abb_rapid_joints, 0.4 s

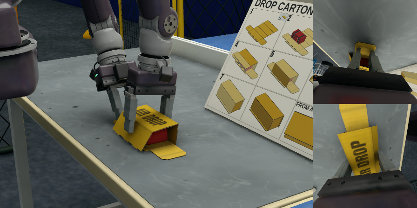R joints -24 48 26 87 9 28 -73, 389 -21 27, -16 1 -99, -99 1 16, 73. L joints 1 27 70 68 65 34 -151, 392 83 19, 1 -50 -86, 100 1 0, 27. Torso joints 773. Base. Camera -74 -965 416, 44 84 -31, 88 -47 -3
T_ROB_R: MoveAbsJ [-24.5,48.0,26.0,87.0,9.0,27.7,-73.0], vmax, fine, tool0;
T_ROB_R: g_MoveTo 72.7;
T_ROB_L: MoveAbsJ [1.0,26.6,70.3,67.6,65.2,33.6,-151.4], vmax, fine, tool0;
T_ROB_L: g_MoveTo 26.5;
Set_torso [772.5];
Set_base [0.0,0.0,0.0];

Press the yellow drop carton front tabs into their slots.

T_ROB_R: MoveAbsJ [-23.7,50.2,24.3,84.2,9.5,33.2,-73.8], vmax, fine, tool0;
T_ROB_R: g_MoveTo 67.1;
T_ROB_L: MoveAbsJ [0.9,27.3,70.4,66.9,65.5,33.4,-151.7], vmax, fine, tool0;
